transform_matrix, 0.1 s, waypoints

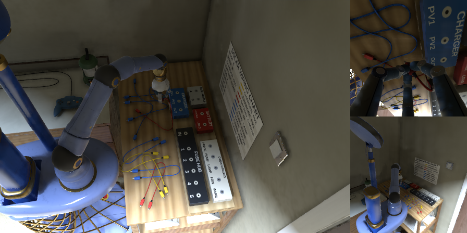R 471 389 889, 3 -10 -99, 73 -67 9, 5, tips 0 -6 143, 12 5 146, -12 4 145. Base. Camera 350 -536 2098, 12 55 -83, 99 -15 4
matrix: 0.679 0.733 0.027 0.471 0.732 -0.674 -0.100 0.389 -0.055 0.088 -0.995 0.889; gripper: 0.005; thumb: 0.000 -0.006 0.143; index: 0.012 0.005 0.146; middle: -0.012 0.004 0.145
base: 0.000 0.000 0.000

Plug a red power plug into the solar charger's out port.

matrix: 0.696 0.680 0.229 0.497 0.716 -0.639 -0.280 0.379 -0.044 0.359 -0.932 0.889; gripper: 0.002; thumb: 0.000 -0.002 0.141; index: -0.014 -0.002 0.130; middle: 0.012 -0.002 0.130
